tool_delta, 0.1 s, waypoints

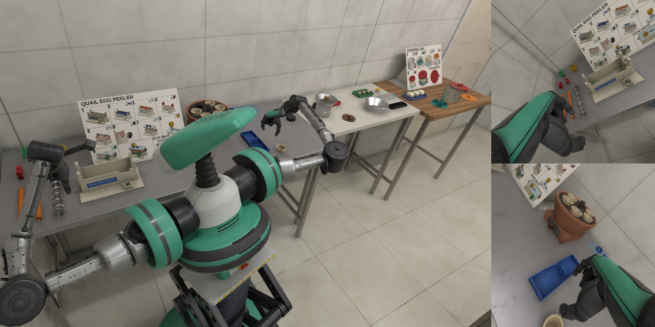R 189 807 1255, 0 100 0, -81 0 58, 40, tips 15 9 124, 15 84 125, 6 44 74, -10 40 66, -21 39 60. L -493 684 682, 0 100 0, 61 0 -79, 30, tips 15 -16 124, 15 -77 126, 7 -44 74, -10 -40 66, -21 -39 59. Base. Camera 920, 5 63 77, 100 -9 0

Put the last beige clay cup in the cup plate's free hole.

R474444550500500491501t500499500i500500500m500500499r500500500l499500500 L500500500500500501501t500501500i500500500m500500499r500501500l500500499 B500500500
